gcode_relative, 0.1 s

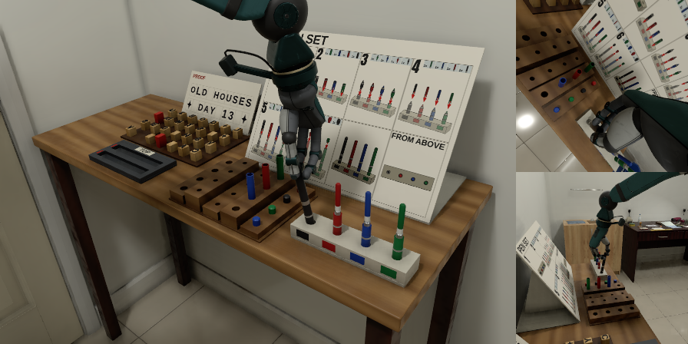R 642 -190 926, -34 -36 -87, 79 38 -47, 8, tips 14 34 124, 25 58 125, 6 56 124. Camera 322 -692 1257, 39 78 -48, 88 -48 -7

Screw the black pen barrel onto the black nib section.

G91 G1 X-1.0 Y0.3 Z-0.1 A-0.1 B-0.3 C-0.1 S0.0
